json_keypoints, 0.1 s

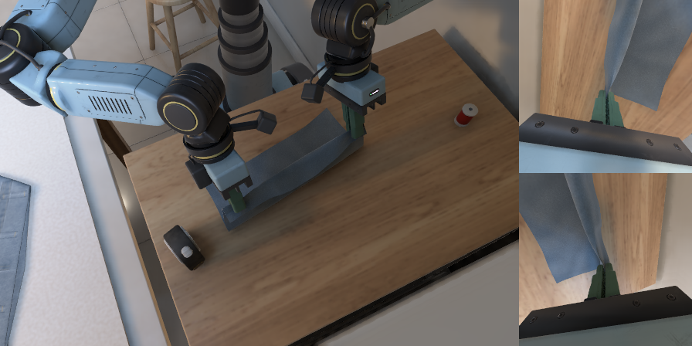R 554 -234 82, 37 4 -93, 92 12 37, 3. L 518 9 82, 37 5 -93, -92 -12 -37, 3. Camera 792 -274 685, -40 14 -90, 42 91 -4
{"right": {"points": [509.7, -238.6, 193.4, 543.5, -235.1, 77.8, 564.5, -232.5, 86.2]}, "left": {"points": [474.1, 3.0, 193.7, 507.7, 7.8, 78.0, 528.6, 10.6, 86.4]}}

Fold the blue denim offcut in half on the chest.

{"right": {"points": [493.3, -241.6, 186.6, 533.8, -236.9, 73.0, 556.6, -234.0, 84.1]}, "left": {"points": [455.7, 0.4, 186.1, 499.4, 6.7, 74.0, 517.1, 9.1, 82.9]}}
